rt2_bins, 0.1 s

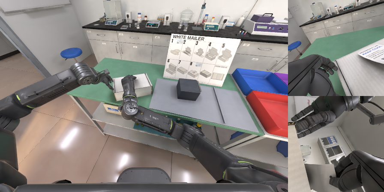R 563 75 924, 91 -24 -34, 41 45 79, 0, tips 12 35 104, 17 44 105, 4 40 105, -10 37 102, -23 39 92. L 566 196 884, 10 -37 -92, -96 -29 1, 62, tips 14 -3 104, 19 -77 105, 4 -76 105, -11 -77 102, -23 -77 91. Base. Head 0 48. Camera 128 1 1270, 67 0 -74, 0 -100 0

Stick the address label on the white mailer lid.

0 127 128 126 128 128 128 255 128 128 128 128 128 128 128 128 128 128 128 128 128 128 128 128 128 128 128 128 128 64 128 128 128 128 128 128 128 128 128 128 128 128 128 128 128 128 128 128 128 128
